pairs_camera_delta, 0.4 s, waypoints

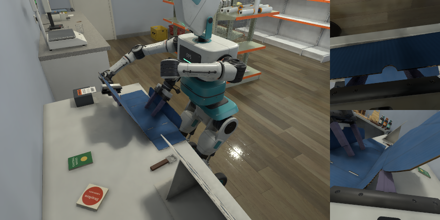R -275 -40 1238, 53 69 -49, -76 12 -64, 0. L -93 3 1244, -58 79 18, 47 51 -72, 85. Base. Camera 1522, -1 -81 -58

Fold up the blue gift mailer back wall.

R: position x=-8 y=+6 z=+5 rotation rx=+1.9 ry=+6.1 rz=-3.8 | L: position x=+0 y=+11 z=+8 rotation rx=+0.5 ry=+0.7 rz=-1.4 grip=+1 | base forward=+0 left=+0 turn_left=+0.0
